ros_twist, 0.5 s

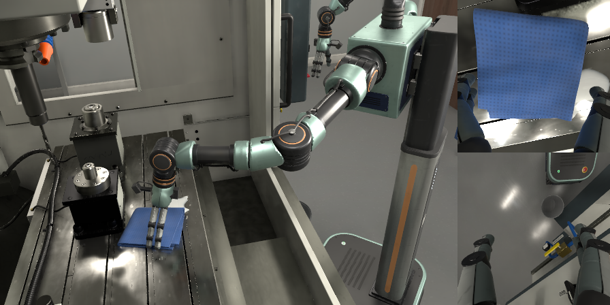R 411 -361 999, 0 0 -100, 0 100 0, 126, tips 0 -75 146, 12 74 147, -12 74 147. L 419 739 913, 16 9 -98, 48 -88 0, 126, tips 0 94 132, 12 -93 134, -12 -95 133. Camera -271 1345 1693, 50 -69 -53, -83 -56 -5

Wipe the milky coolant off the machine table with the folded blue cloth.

right_twist: {linear: {x: 0.000, y: 0.000, z: 0.000}, angular: {x: 0.00, y: 0.00, z: 0.00}}
right_gripper: {position: 0.126}
right_thumb: {thumb_x: 0.000, thumb_y: 0.000, thumb_z: 0.000}
right_index: {index_x: 0.000, index_y: 0.000, index_z: 0.000}
right_middle: {middle_x: 0.000, middle_y: 0.000, middle_z: 0.000}
left_twist: {linear: {x: 0.051, y: -0.091, z: 0.000}, angular: {x: 0.02, y: -0.03, z: 0.00}}
left_gripper: {position: 0.126}
left_thumb: {thumb_x: 0.000, thumb_y: 0.000, thumb_z: 0.000}
left_index: {index_x: 0.000, index_y: 0.000, index_z: 0.000}
left_middle: {middle_x: 0.000, middle_y: 0.000, middle_z: 0.000}
